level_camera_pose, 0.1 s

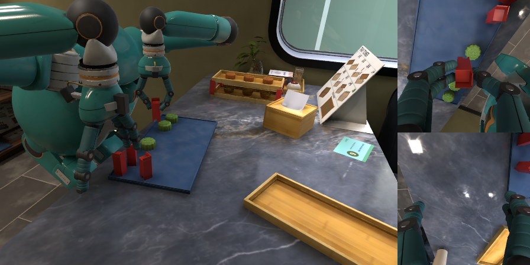R -151 285 431, 0 100 0, 33 0 94, 126, tips 0 -75 146, 12 74 147, -12 74 147. L -118 315 790, 0 100 -1, -99 0 -12, 19, tips 0 18 145, 12 -18 147, -12 -18 147. Base. Camera 472, 2 46 89, 100 -4 0
R462571358500600500533500594126t500500500i500500500m500500500 L470579447500600499401500488019t500500500i500500500m500500500 B500500500

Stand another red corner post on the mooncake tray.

L479578456500600500402500479005t500484494i500513496m500512496
